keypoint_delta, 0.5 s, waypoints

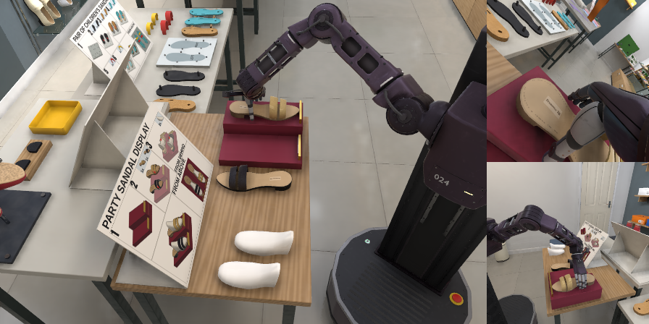R -6 819 997, 7 100 -1, 8 0 100, 81, tips 13 -11 103, 18 89 104, 3 90 105, -11 90 102, -23 88 86. Base. Camera 916, -3 74 67, 100 5 0

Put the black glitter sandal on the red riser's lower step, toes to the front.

R507444415t500500500i500500500m500501500r500500500l500501500 B500500500
